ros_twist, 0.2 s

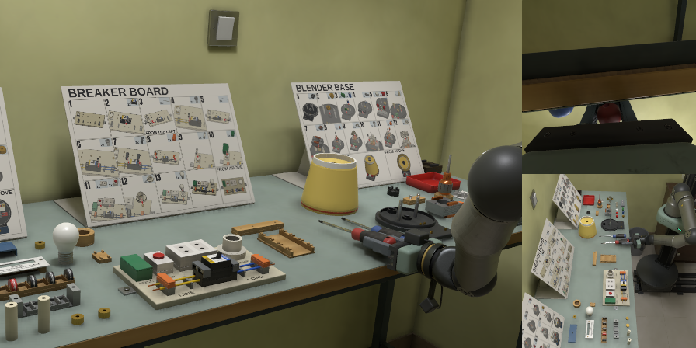R 421 -166 27, 72 -70 -6, 70 72 0, 33. Camera 601 1122 500, 5 -96 -27, -99 -7 9

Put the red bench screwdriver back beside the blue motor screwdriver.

twist: {linear: {x: 0.008, y: -0.001, z: -0.018}, angular: {x: 0.00, y: 0.00, z: 0.00}}
gripper: {position: 0.000}
